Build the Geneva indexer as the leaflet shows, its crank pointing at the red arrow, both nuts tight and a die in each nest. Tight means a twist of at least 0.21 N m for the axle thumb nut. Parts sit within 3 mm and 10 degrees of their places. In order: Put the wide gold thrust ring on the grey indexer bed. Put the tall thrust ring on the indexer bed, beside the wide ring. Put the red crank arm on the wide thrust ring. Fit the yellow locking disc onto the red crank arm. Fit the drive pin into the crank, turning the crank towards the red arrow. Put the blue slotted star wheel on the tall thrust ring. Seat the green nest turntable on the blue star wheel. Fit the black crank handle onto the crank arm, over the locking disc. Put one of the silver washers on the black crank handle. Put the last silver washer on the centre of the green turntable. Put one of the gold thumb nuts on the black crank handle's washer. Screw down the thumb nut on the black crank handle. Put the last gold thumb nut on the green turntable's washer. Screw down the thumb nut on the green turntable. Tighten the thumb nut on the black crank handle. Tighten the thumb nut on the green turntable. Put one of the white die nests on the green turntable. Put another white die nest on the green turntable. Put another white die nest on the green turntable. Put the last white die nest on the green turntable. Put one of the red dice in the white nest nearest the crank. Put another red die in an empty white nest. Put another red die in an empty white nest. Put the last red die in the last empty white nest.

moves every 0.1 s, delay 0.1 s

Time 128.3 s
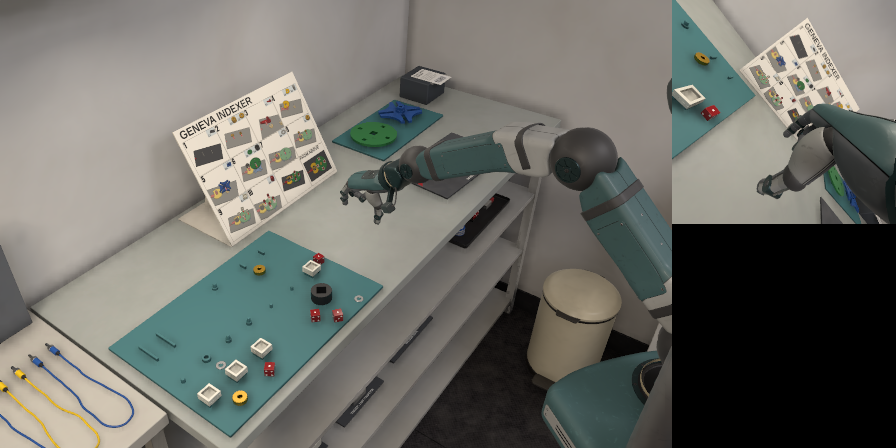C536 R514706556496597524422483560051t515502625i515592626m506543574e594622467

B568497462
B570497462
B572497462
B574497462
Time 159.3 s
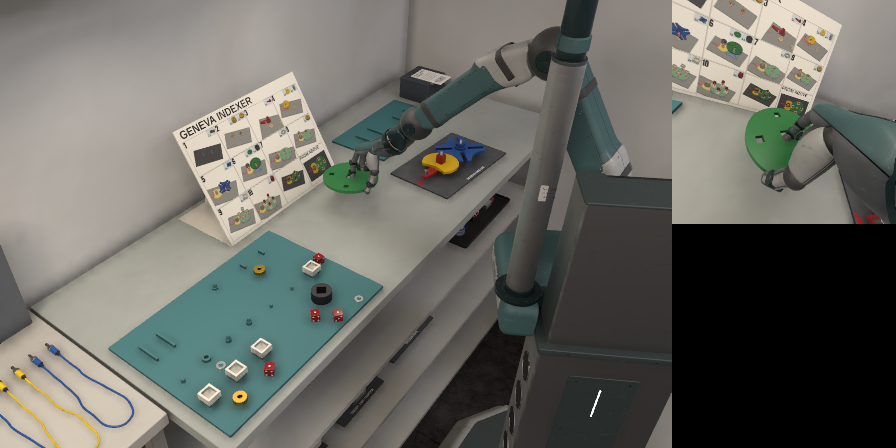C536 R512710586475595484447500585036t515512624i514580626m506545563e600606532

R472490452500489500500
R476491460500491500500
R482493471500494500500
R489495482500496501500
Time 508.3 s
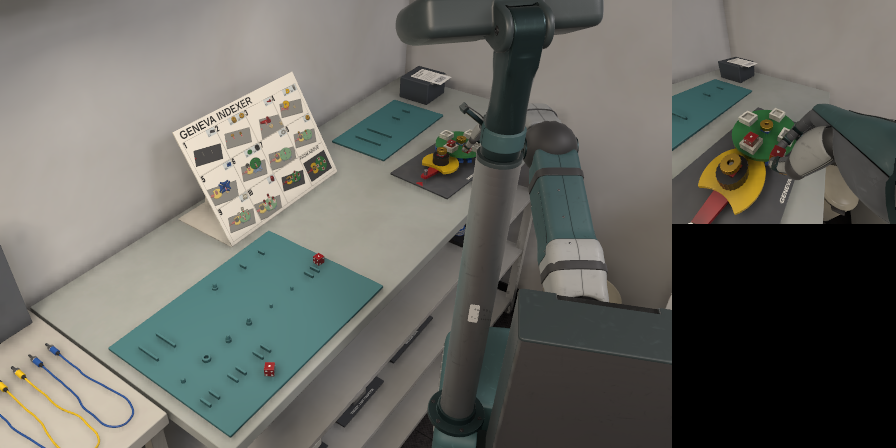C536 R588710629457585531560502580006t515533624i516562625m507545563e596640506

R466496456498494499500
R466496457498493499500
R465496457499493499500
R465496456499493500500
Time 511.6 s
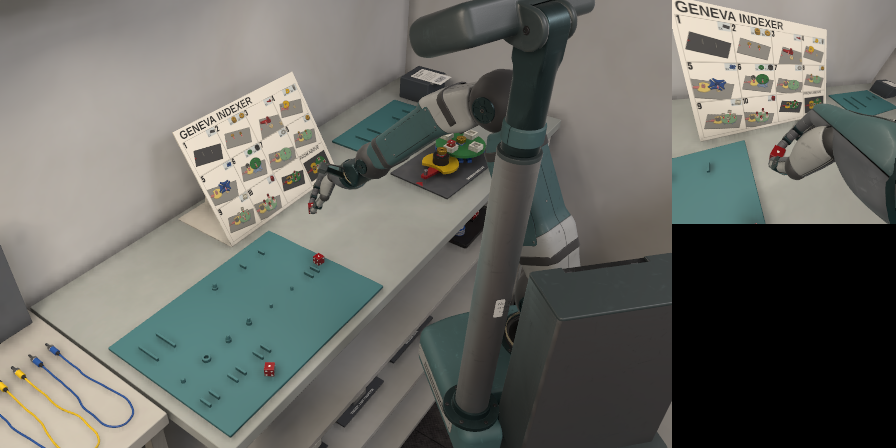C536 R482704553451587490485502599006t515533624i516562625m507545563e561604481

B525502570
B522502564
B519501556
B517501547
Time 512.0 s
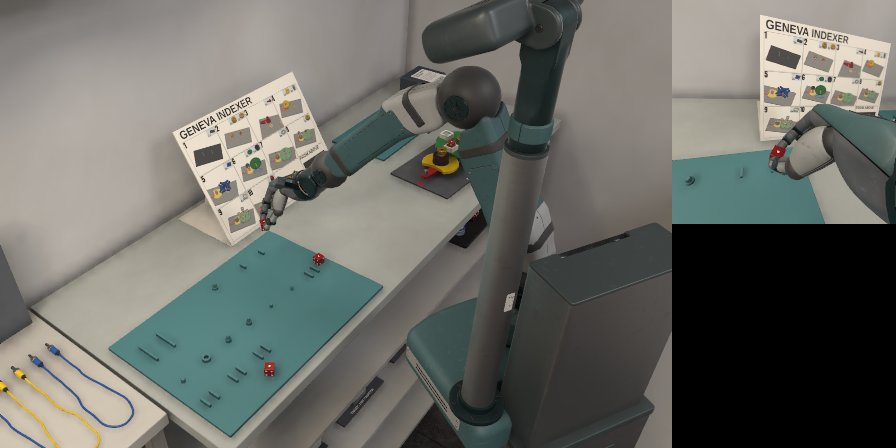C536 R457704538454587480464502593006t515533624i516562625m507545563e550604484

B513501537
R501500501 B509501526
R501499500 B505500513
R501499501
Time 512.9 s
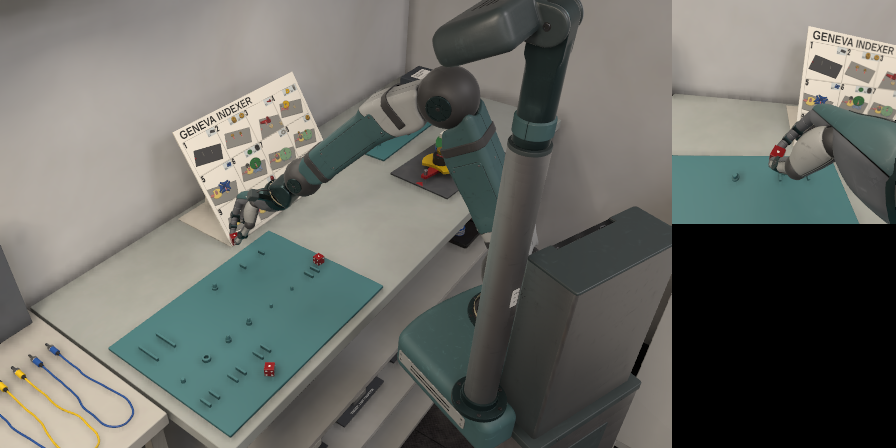C536 R444704527457587475453502588006t515533624i516562625m507545563e543604484

R523500517500505500500
R535500526500508500500
R543500532500510500500
R546500535500511500500
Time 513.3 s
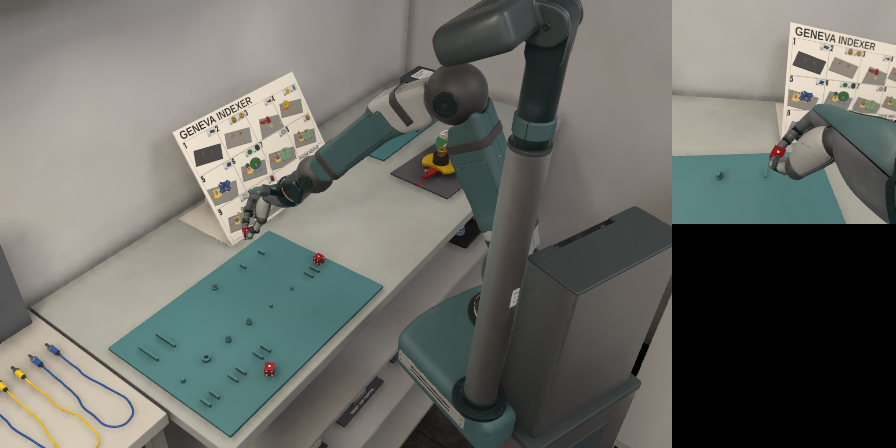C536 R452704534455587478459502591006t515533624i516562625m507545563e547602485

R548500536500512500500
R549501536500512499500
R548501537500512499500
R548501537500513499500
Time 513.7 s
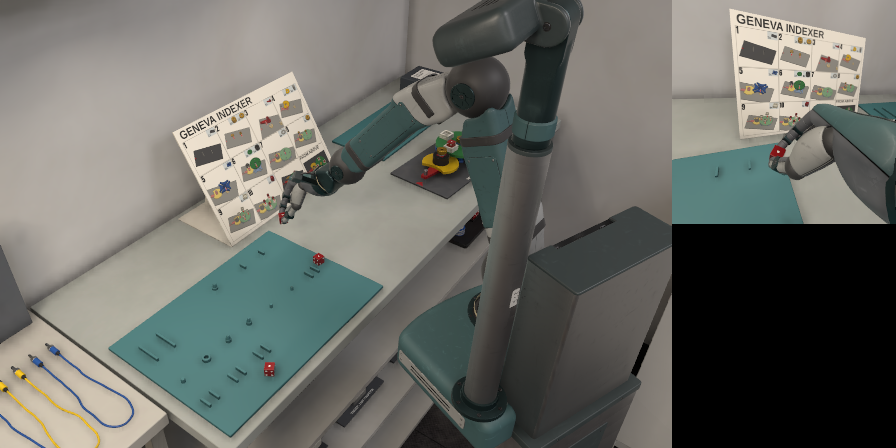C536 R472705548452587486475502597006t515533624i516562625m507545563e555600486

R549501537500513499500
R550500537501513499500
R550500537501513499500
R549501537500513499500
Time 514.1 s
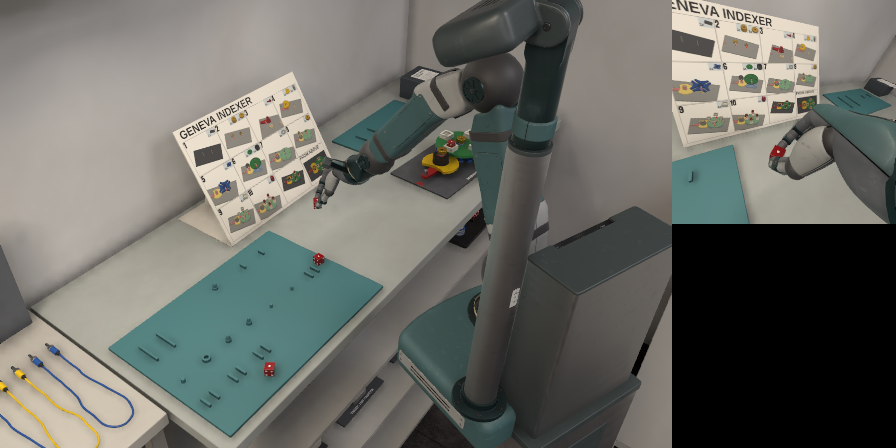C536 R491705563451587495493502600006t515533624i516562625m507545563e561598487

R549501538500513499500
R550501538500513500500
R550500537501513500500
R551500537501513499500
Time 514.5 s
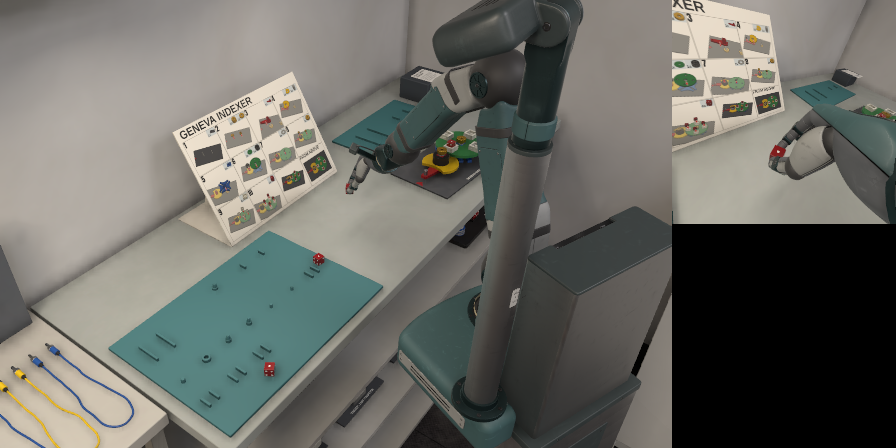C536 R510705578451587504512503599006t515533624i516562625m507545563e565599490

R551501537500512499500
R550501537500512499500
R550501537500512500500
R550500536501512500500
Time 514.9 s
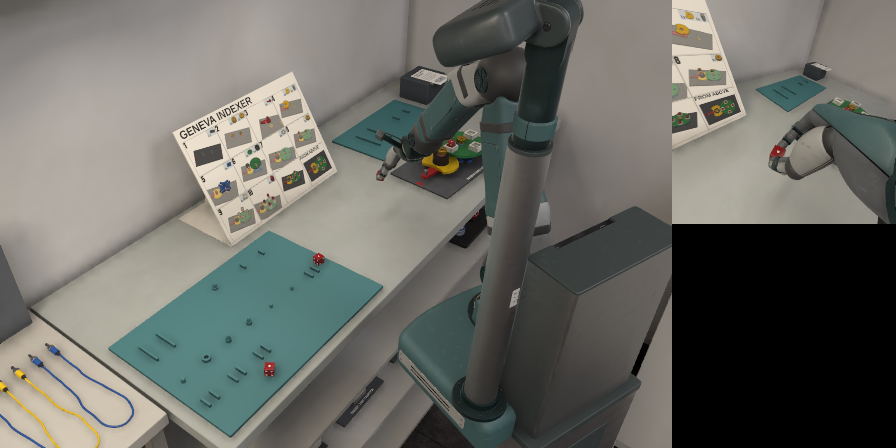C536 R530705593453587512529502596006t515533624i516562625m507545563e568600496

R550500536501511499500
R551501537500510499500
R550501537500510499500
R550500536500510500500
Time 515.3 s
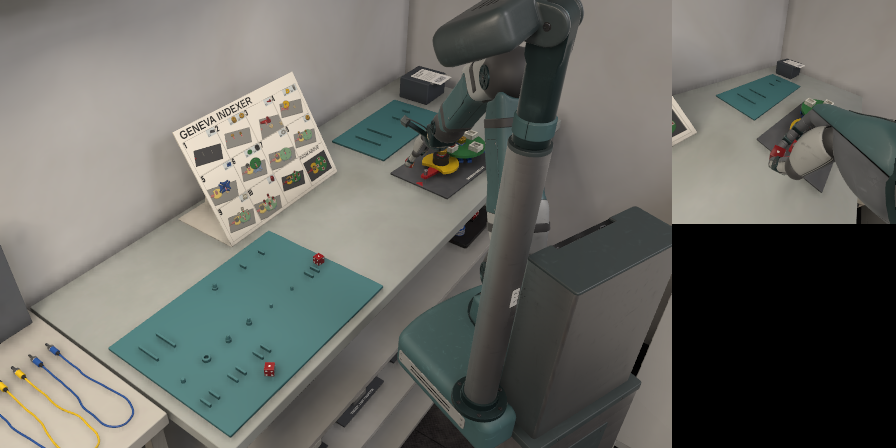C536 R550706608455587520544502590006t515533624i516562625m507545563e572603504

R550500535501509500500
R550500536501509499500
R550501536500509499500
R549501535500508500500
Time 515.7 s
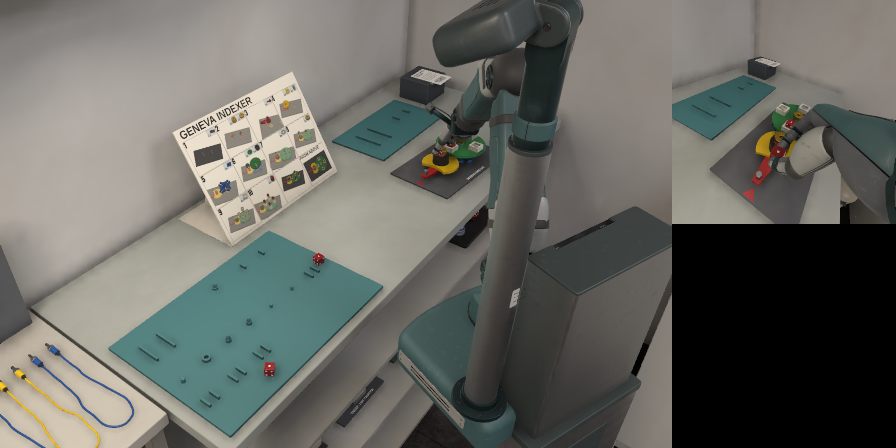C536 R570706623459587526556502583006t515533624i516562625m507545563e577608513

R549501535501508500500
R549501535501507499500
R547502534501506499500
R532508523500504500500
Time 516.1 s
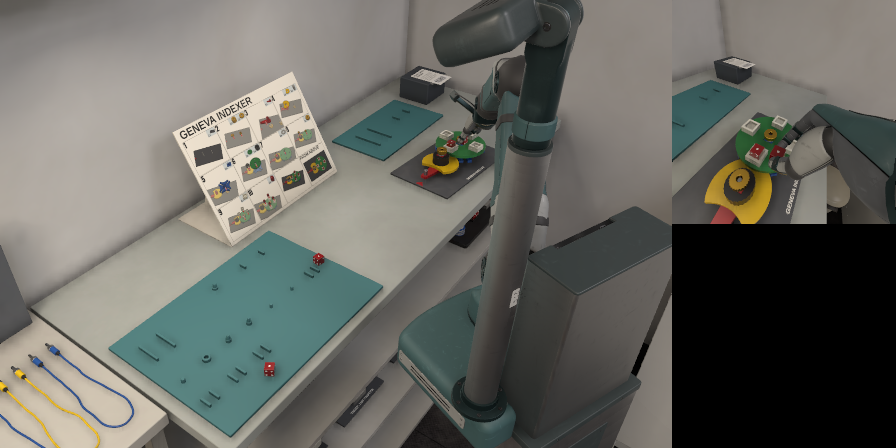C536 R590706637462588530565502576006t515533624i516562625m507545563e584616523

R516513510500502500500
R506511503501501500500
R503507501
R502504500
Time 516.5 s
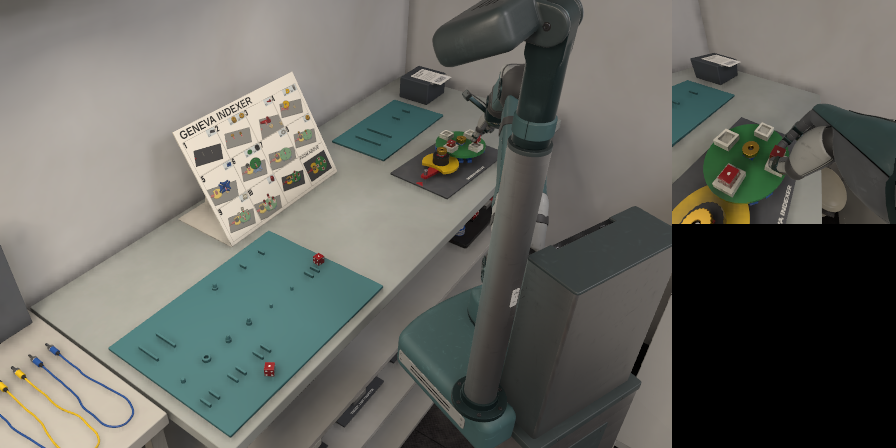C536 R598710644463588531568502573006t515533624i516562625m507545563e587622528

hold
hold
hold
hold
R500501499500499499500
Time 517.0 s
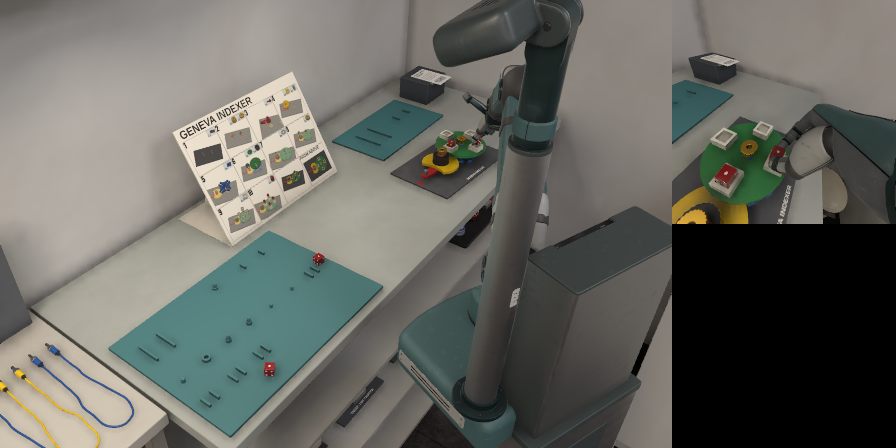C536 R599711644464587532568502573006t515533624i516562625m507545563e588622528

R500503498501499499500
R500504499
R500504500
R500503500
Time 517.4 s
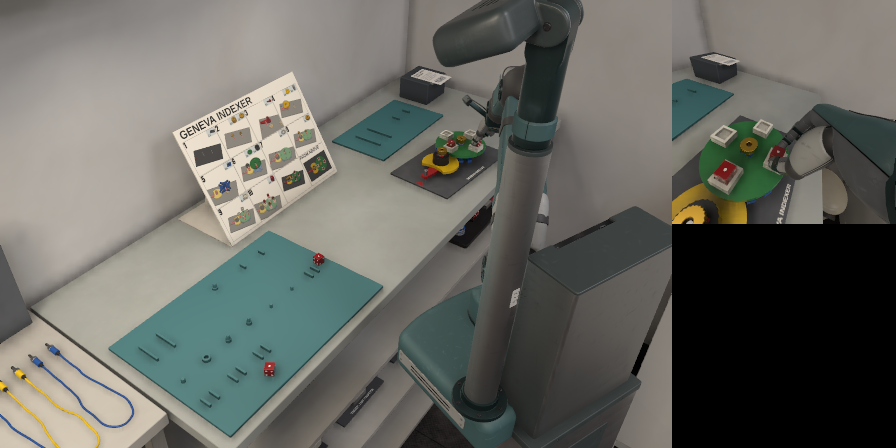C536 R599713643464588532568500574006t515533624i516562625m507545563e588622529

Rt500509497
hold
hold
hold
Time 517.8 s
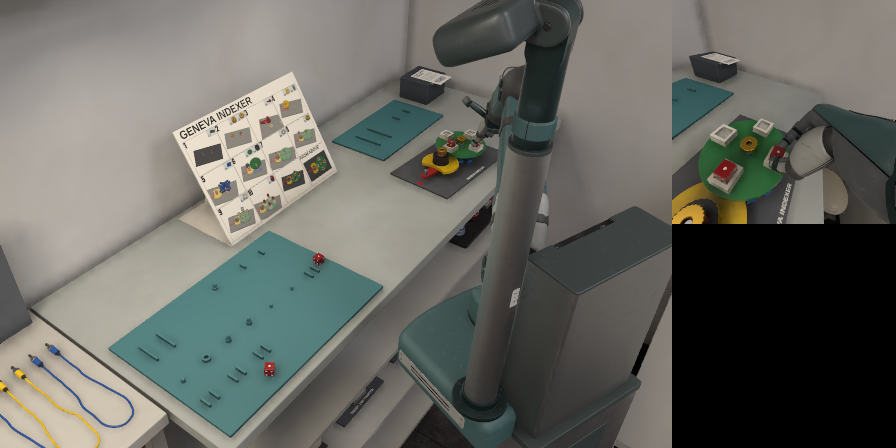C536 R599713643464588532568501574006t515533624i516562625m507545563e588623529

R500498500
R500497500
R500497500
hold
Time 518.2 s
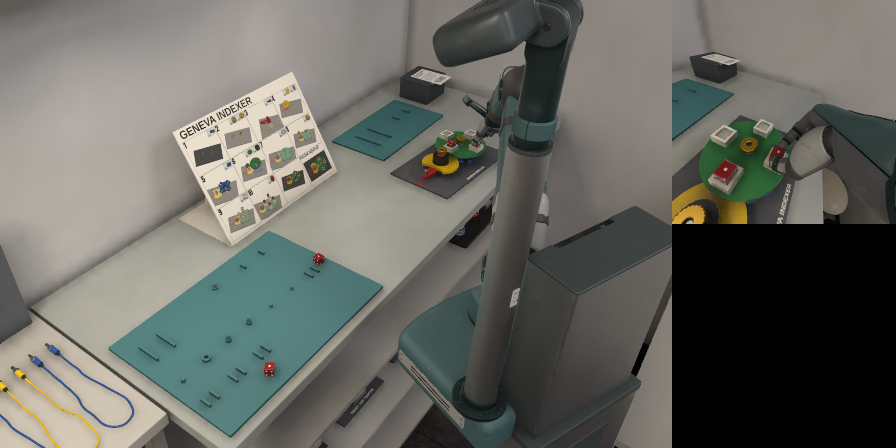C536 R599712643464588532568501574006t515533624i516562625m507545563e588622529

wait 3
R501500501
R501501502500501501500
R501503501
R501505500
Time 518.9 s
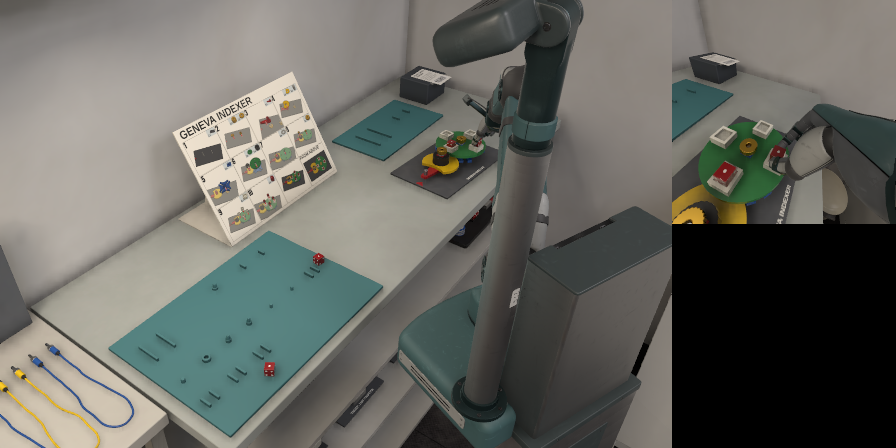C536 R599712644464587533568501573006t515533624i516562625m507545563e588623529

hold
hold
hold
hold
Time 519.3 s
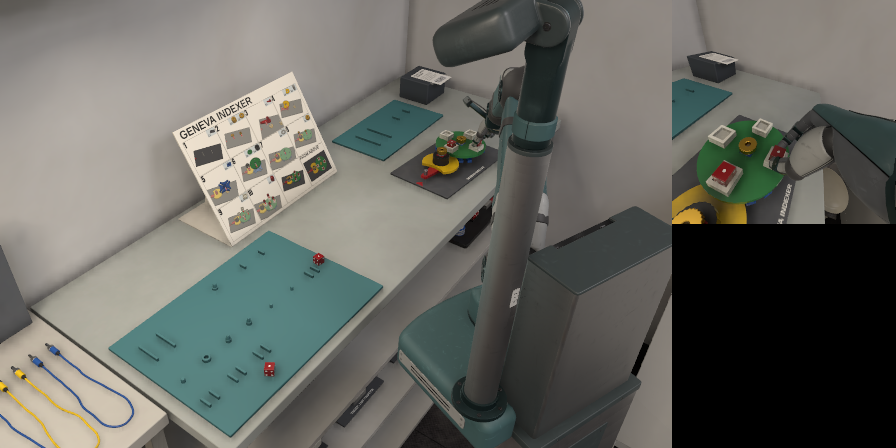C536 R599714644464587533568501573006t515533624i516562625m507545563e588623529

hold
R500502501
R501503501t502507498i501494498
R501503501t500502499i500498499
Rt500499500i500501500
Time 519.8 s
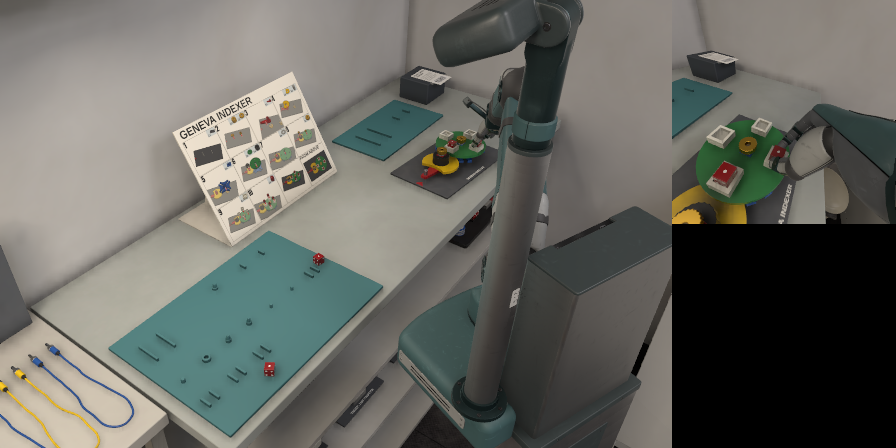C536 R599714644464587533568501573006t515533624i516562625m507545563e588624530

Rt500497500i500503500
Rt500496500i500505500
Ri500504500
hold
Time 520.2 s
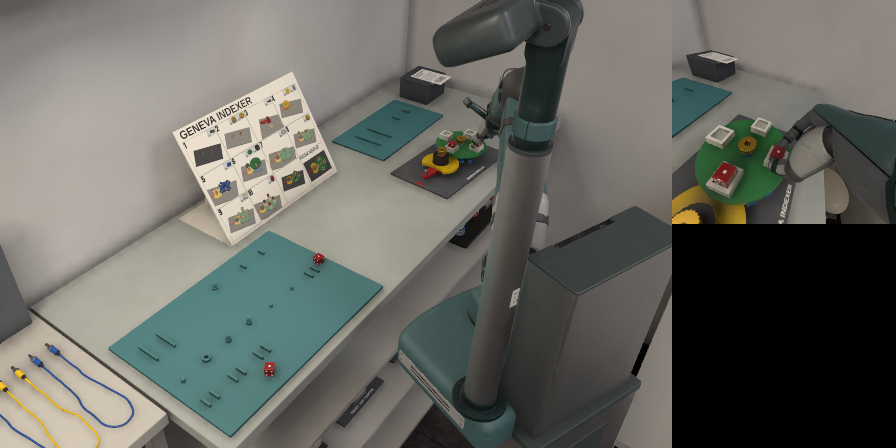C536 R599714644464587533568501573011t515530624i516566625m507545563e588624530

Rt499497500i500500501
Ri500499500
Ri500499500
hold
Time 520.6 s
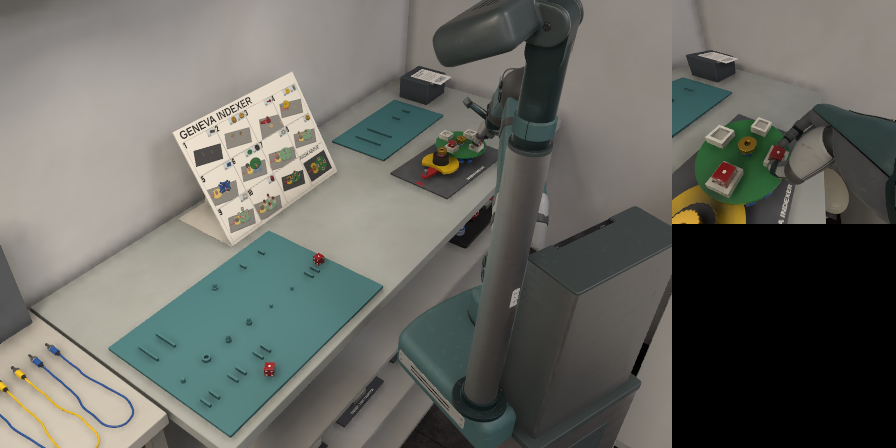C536 R599715644464587533568501573014t515527624i516567625m507545563e588624530

hold
R500494500t500501500
R500487499
R503479497500501500500t500500501i500501500m500499503
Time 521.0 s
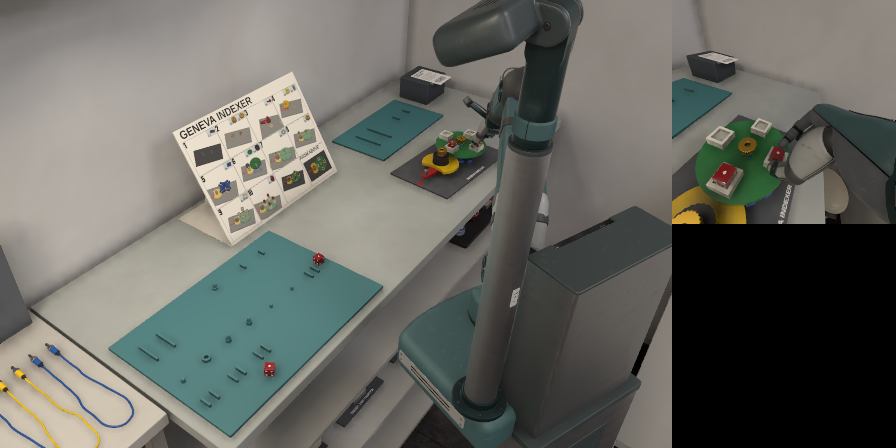C536 R599713644464587533568501573014t515527624i516567625m507545563e588623530

R506475495t500499500m500499507
R508481492500502500500t500498500m500498507
R509490491i500501500m500500506
R508496493500501500500m500500505
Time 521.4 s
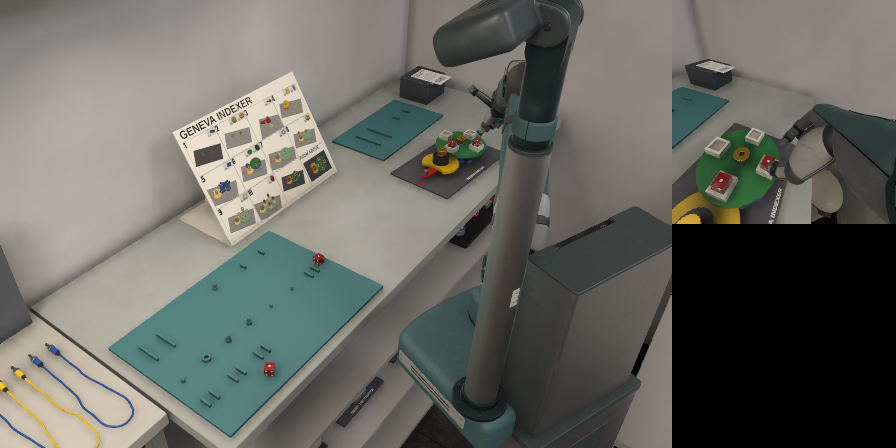C536 R602705641464587534570501572014t515526624i516568625m507543569e588619525

R505498496500501500500m499501503
R503499498m499500502
R501500499m500500502
hold
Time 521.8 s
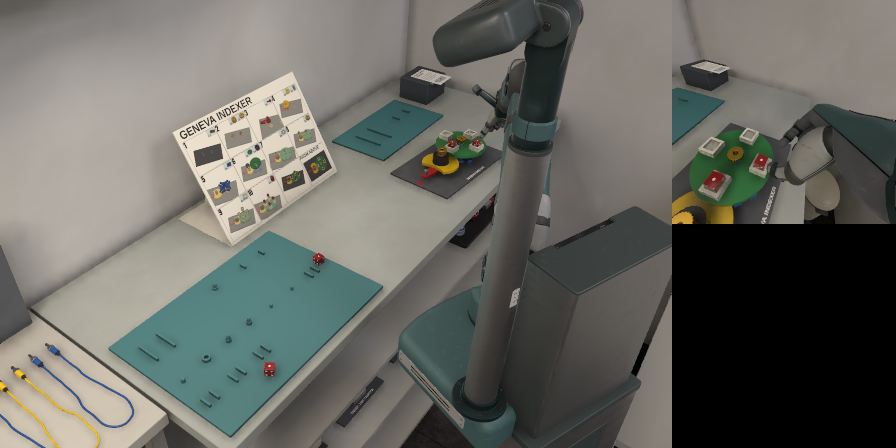C536 R604704640465587534571501571015t514526624i516568625m506543573e589617523

hold
hold
B498500500
B492500500
B482500500
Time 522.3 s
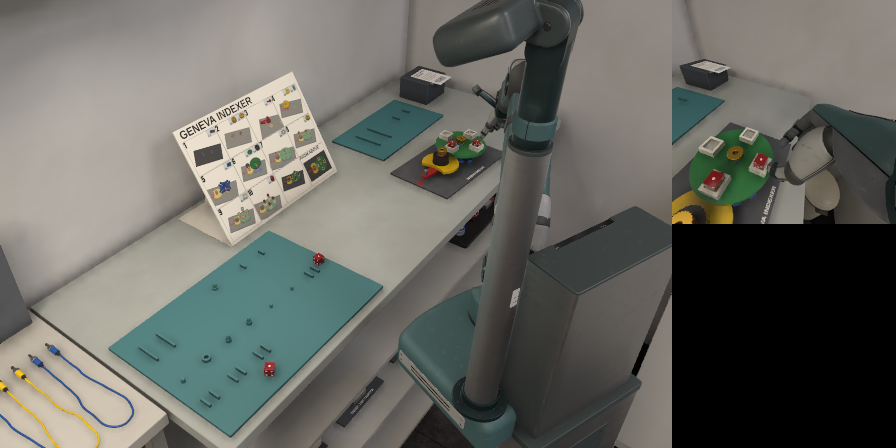C536 R604704640465587534571501571015t515526624i516568625m507543574e589617523

B472500499
B463500499
B456500499
B448500499
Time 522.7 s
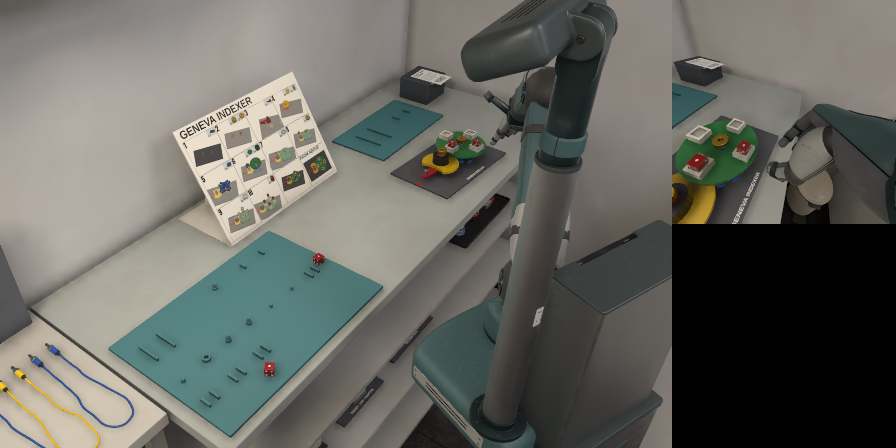C536 R611704629465587534571501571015t515526624i516568625m507543574e594617514

B442500499
B437500500
B433500500
B430500500
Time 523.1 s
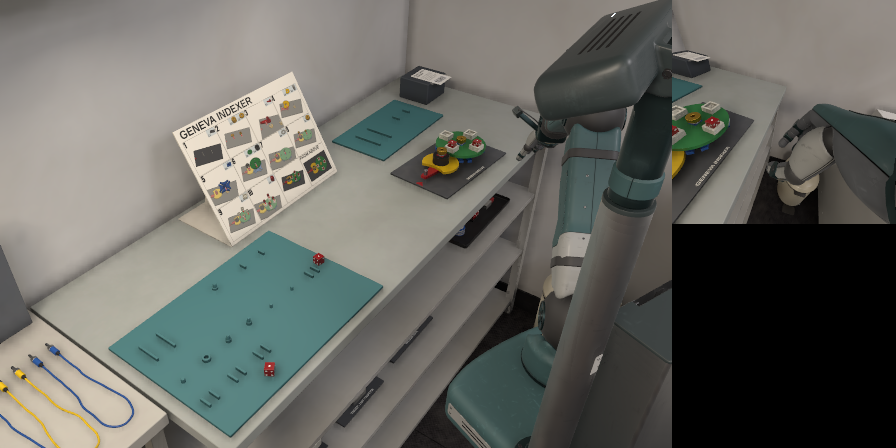C536 R624704607465587534571501571015t515526624i516568625m507543574e607617494

B428500500
B428500500
B431500500
B433500500
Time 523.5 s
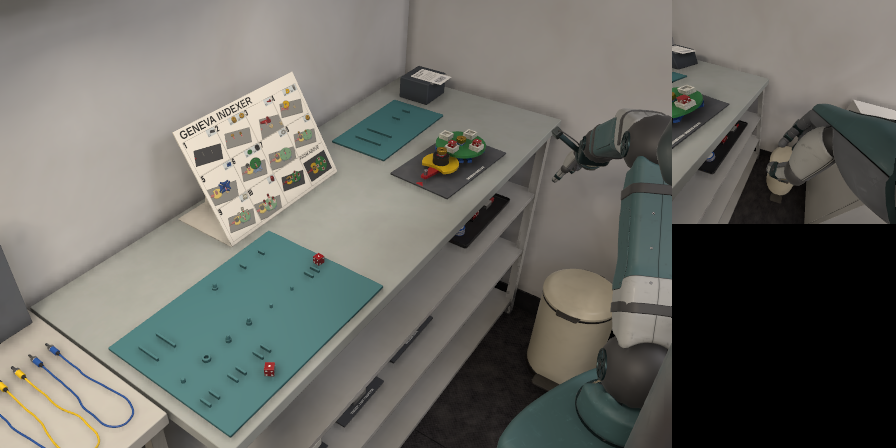C536 R639704581465587534571501571015t515526624i516568625m507543574e622617468

B438500500
B442500500
B449500500
B456500500
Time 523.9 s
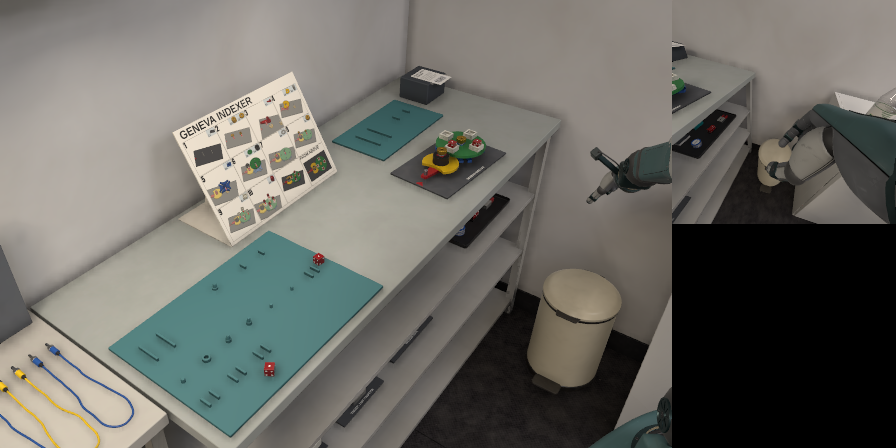C536 R653704559465587534571501571015t515526624i516568625m507543574e636617445

B465500500
B473500500
B483500500
B492500500
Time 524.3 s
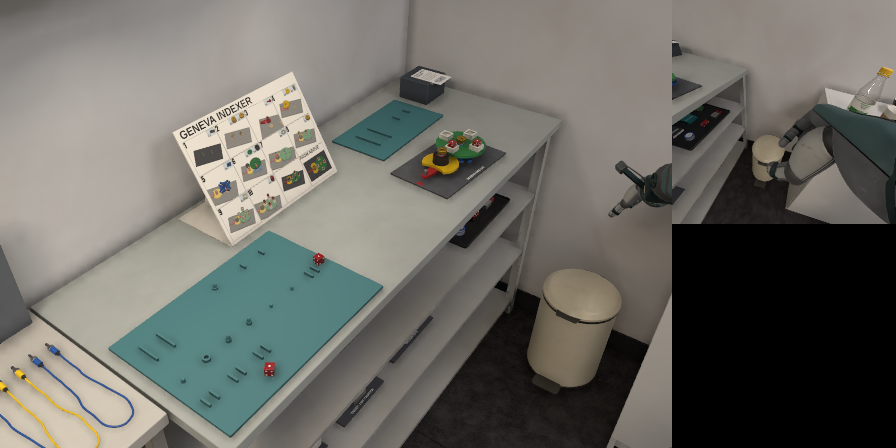C536 R660704547465587534571501571015t515526624i516568625m507543574e644617431

hold
hold
hold
hold
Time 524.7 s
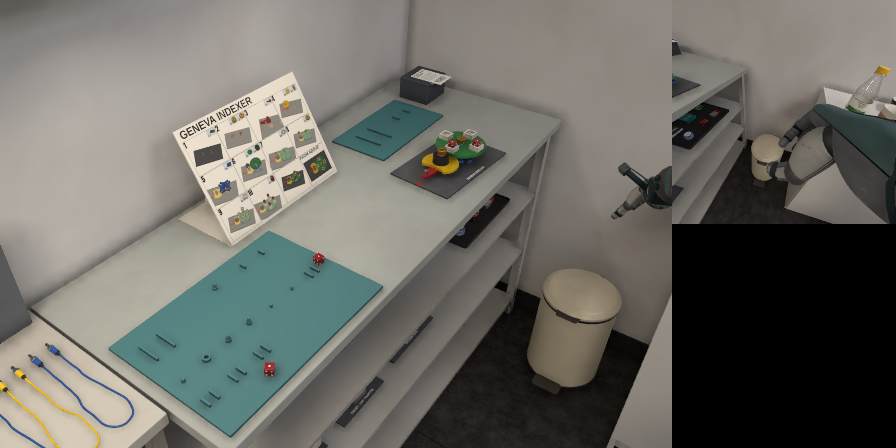C536 R661704546465587534571501571015t515526624i516568625m507543574e645617430

R488501495500497499500t501498500i500501500
R475501489499493497500
R462502482499489495500
R453502478498487494500
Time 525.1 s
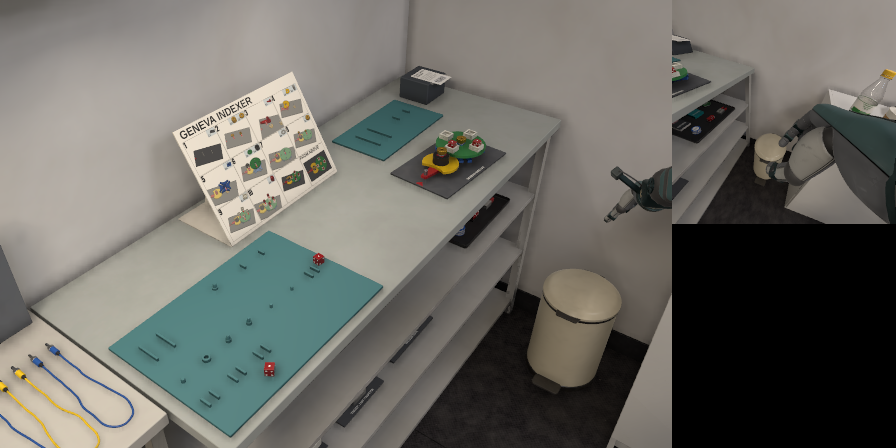C536 R656705544465588532567500574017t515524624i516569625m507543575e643616428

R448503477498485494500
R447503477498485494500
R447503477499485494500
R446503477499484494500
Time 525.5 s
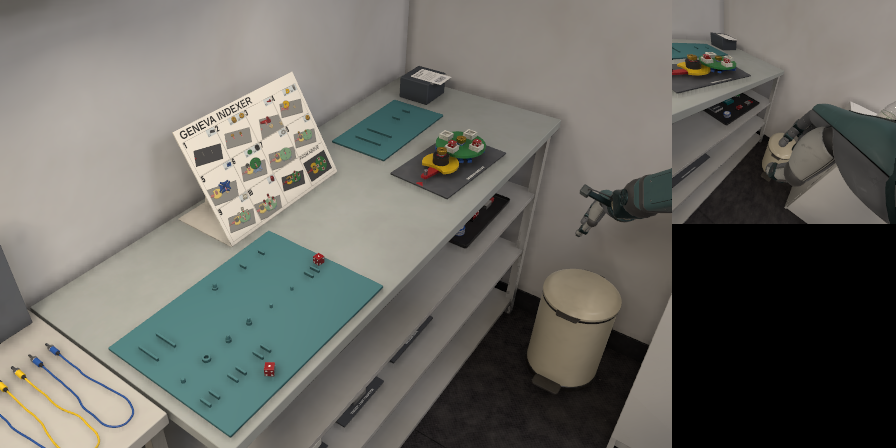C536 R633706533468592522548496588018t515524624i516569625m507543575e636611423

R446503477499484494500
R446503476499483494500
R445503476499483494500
R444503476499483494500
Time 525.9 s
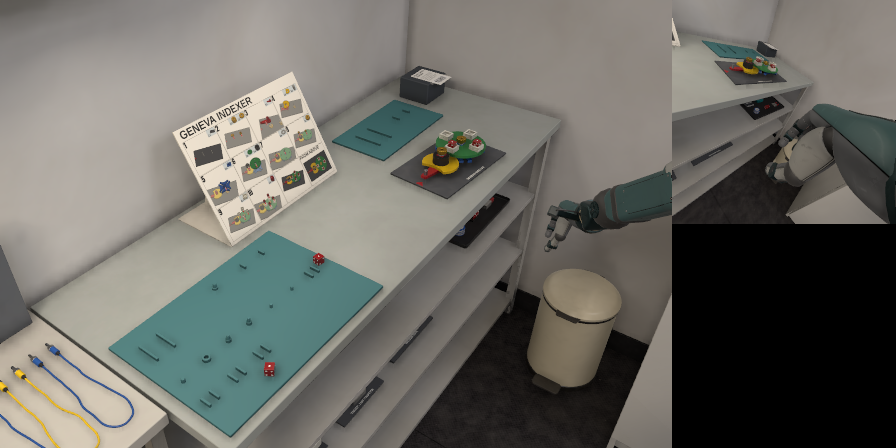C536 R611707523472595514525493597018t515524624i516569625m507543575e630607417

R444503476500482494500
R445503476500482494500
R445503475500482494500
R445503476501482495500
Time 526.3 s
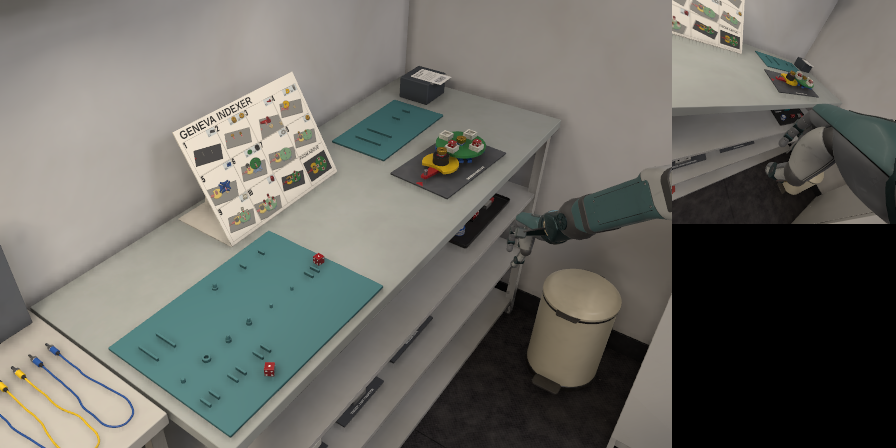C536 R590709513479597508499492600018t515524624i516569625m507543575e623606414

R445503475501482495500
R446504475501482495500
R446503475502482495500
R445503475502482495500
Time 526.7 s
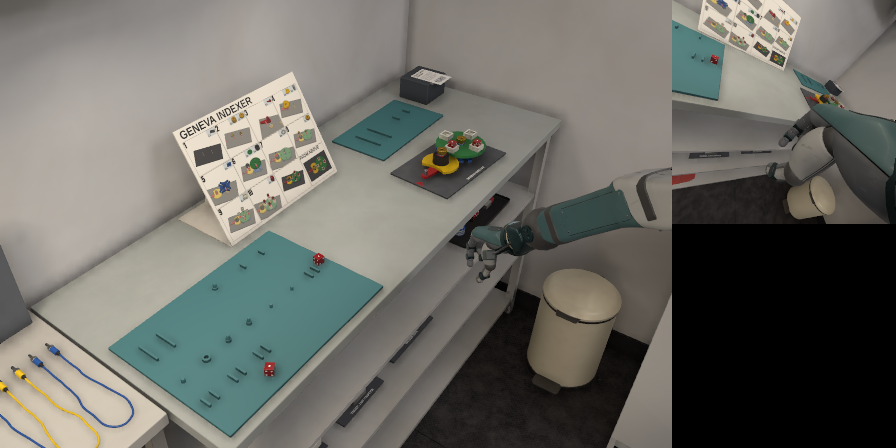C536 R568711502486599505472491596018t515524624i516569625m507543575e616606411

R445503474502482495500
R445504474502482495500
R446504474502482495500
R446503474503482495500
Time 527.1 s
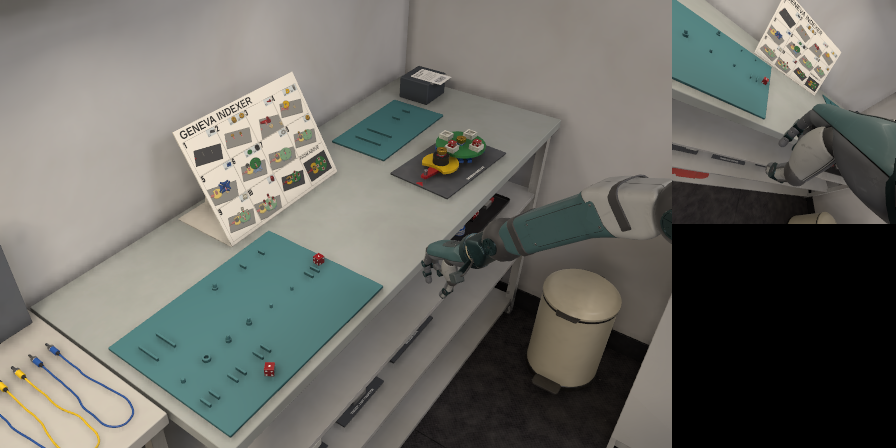C536 R546712492493600505447492584018t515524624i516569625m507543575e609607410

R446503473503482496500
R446503473503483496500
R446504473503483496500
R446504474504483496500
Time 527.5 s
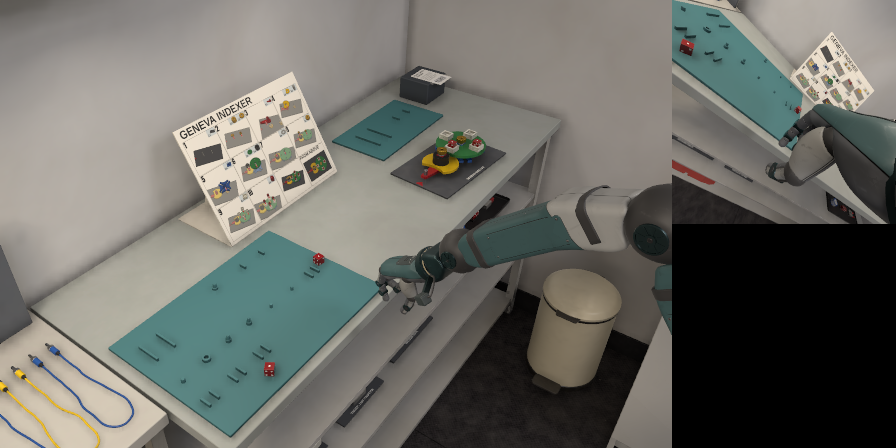C536 R524713482498600509427493568018t515524624i516569625m507543575e599611409

R446503473504483496500
R447503473504483496500
R447503473504484496500
R448504473504485497500
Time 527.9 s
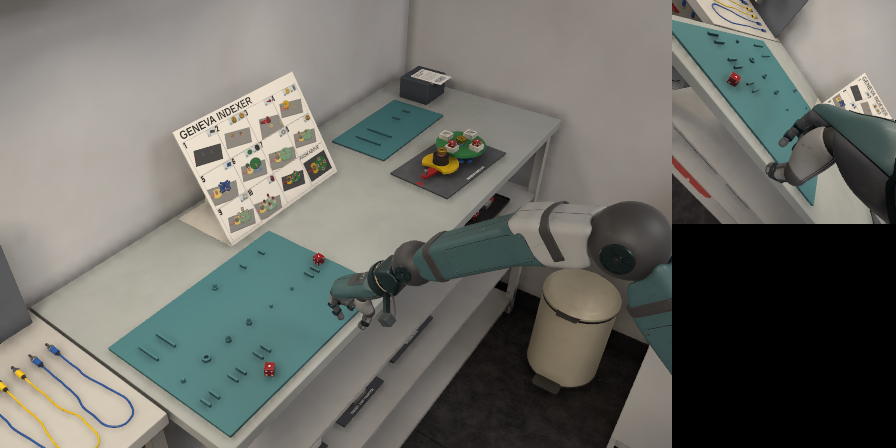C536 R502715472502599514412495547018t515524624i516569625m507543575e589616408

R448504473504485497500
R448504473504485497500
R448503473505485497500
R450504474505486497500
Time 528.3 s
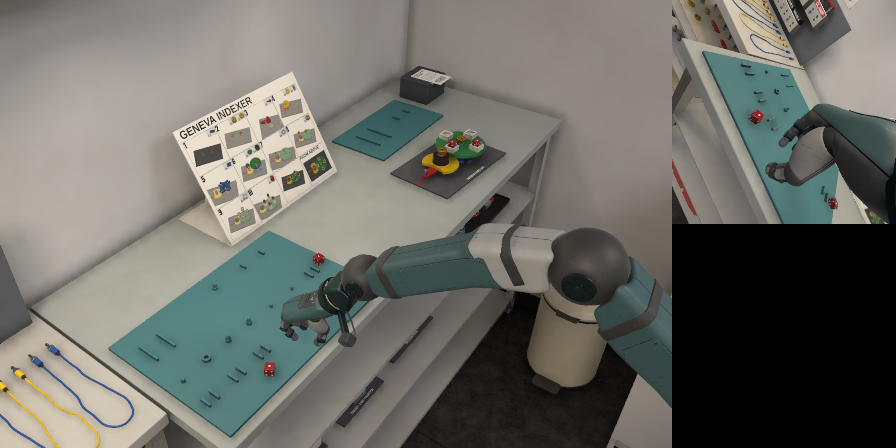C536 R480716461504598521403498526018t515524624i516569625m507543575e577625406

R462506479504489498500
R476509486502493499500
R488507493
R495505497
